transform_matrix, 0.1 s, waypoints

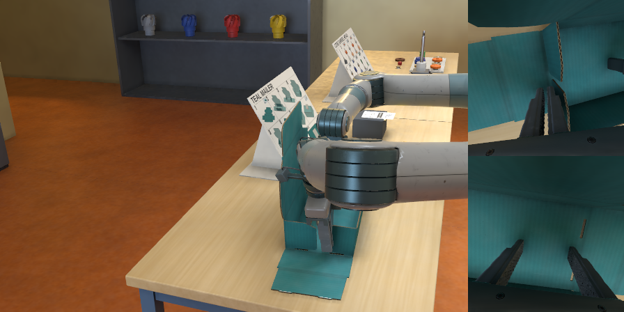R 531 -27 795, 0 0 -100, 4 -100 0, 80. L 500 174 820, -6 -23 -97, 5 -97 23, 6. Base. Camera 282 1271 1511, 35 -86 -38, -93 -35 -5
right matrix: 0.999 0.045 0.002 0.531 0.045 -0.999 0.000 -0.027 0.002 0.000 -1.000 0.795; gripper: 0.080
left matrix: 0.997 0.048 -0.059 0.500 0.033 -0.972 -0.234 0.174 -0.069 0.231 -0.970 0.820; gripper: 0.006
base: 0.000 0.000 0.000

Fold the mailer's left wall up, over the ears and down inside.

right matrix: 0.999 0.043 0.012 0.531 0.043 -0.999 0.007 -0.027 0.013 -0.007 -1.000 0.789
left matrix: 0.999 0.054 -0.002 0.516 0.054 -0.997 -0.053 0.261 -0.005 0.053 -0.999 0.815; gripper: 0.086
